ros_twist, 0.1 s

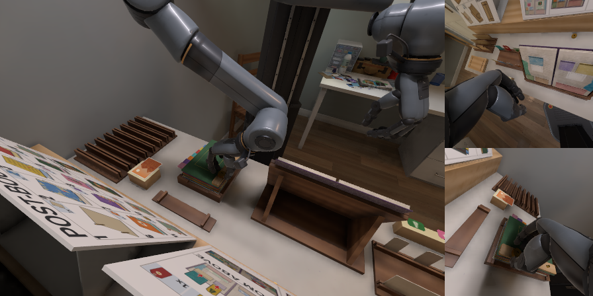R 270 -269 82, 0 1 -100, -72 -69 0, 28, tips 17 25 123, 26 69 125, 6 69 125, -13 40 67. L 307 86 271, -44 -8 -90, -83 -34 44, 10, tips 17 -33 124, 25 -60 124, 6 -61 125, -14 -61 121. Base. Camera 677 -337 513, -76 12 -64, 9 99 8

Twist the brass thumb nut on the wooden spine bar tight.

right_twist: {linear: {x: 0.000, y: 0.000, z: 0.000}, angular: {x: 0.00, y: 0.00, z: 0.00}}
right_gripper: {position: 0.029}
right_thumb: {thumb_x: 0.000, thumb_y: 0.000, thumb_z: 0.000}
right_index: {index_x: 0.000, index_y: 0.000, index_z: 0.000}
right_middle: {middle_x: 0.000, middle_y: 0.000, middle_z: 0.000}
right_ring: {ring_x: 0.000, ring_y: 0.000, ring_z: 0.000}
left_twist: {linear: {x: 0.000, y: 0.000, z: 0.000}, angular: {x: 0.00, y: 0.00, z: 0.00}}
left_gripper: {position: 0.011}
left_thumb: {thumb_x: 0.000, thumb_y: 0.000, thumb_z: 0.000}
left_index: {index_x: 0.000, index_y: 0.000, index_z: 0.000}
left_middle: {middle_x: 0.000, middle_y: 0.000, middle_z: 0.000}
left_ring: {ring_x: 0.000, ring_y: 0.000, ring_z: 0.000}
cmd_vel: {linear: {x: 0.000, y: 0.000}, angular: {z: 0.00}}
